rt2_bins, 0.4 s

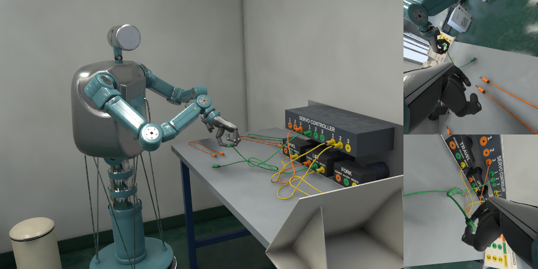R 586 -181 134, 6 -48 -87, 99 13 0, 3, tips 18 33 106, 18 58 108, 6 45 63. L 449 161 111, 24 8 -97, -30 95 0, 13, tips 18 -27 107, 17 -66 108, 7 -44 74. Base. Camera 809 -1812 653, -20 94 -26, 98 18 -7

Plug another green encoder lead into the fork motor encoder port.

0 122 153 183 128 128 182 255 128 126 129 128 129 129 128 128 128 128 128 128 128 128 128 223 128 128 128 128 128 128 128 128 128 128 128 128
